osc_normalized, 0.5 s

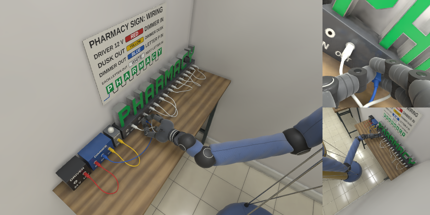R 822 14 879, 96 -13 -25, 4 -82 56, 0, tips 0 -12 176, 15 -1 175, -15 13 179. Base. Camera 427 470 1608, 38 -58 -72, -83 -56 1

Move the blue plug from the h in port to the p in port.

[-0.028, 0.109, 0.164, 0.000, 0.000, 0.000, 1.00, 0.000, 0.000, 0.000, 0.000, 0.000, 0.000, 0.000, 0.000, 0.000, 0.000, 0.000, 0.000]
